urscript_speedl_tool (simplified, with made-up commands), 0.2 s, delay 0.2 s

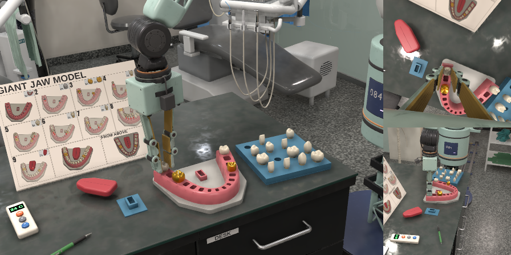R -117 612 1037, 0 100 0, 77 0 63, 26. Base. Camera 689, -3 45 89, 100 6 0

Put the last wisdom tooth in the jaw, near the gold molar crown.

speedl(in_tool([0.000, -0.001, 0.002, 0.00, 0.00, 0.00]), a=5)
rq_move(255)
set_base([0.000, 0.000, 0.00])
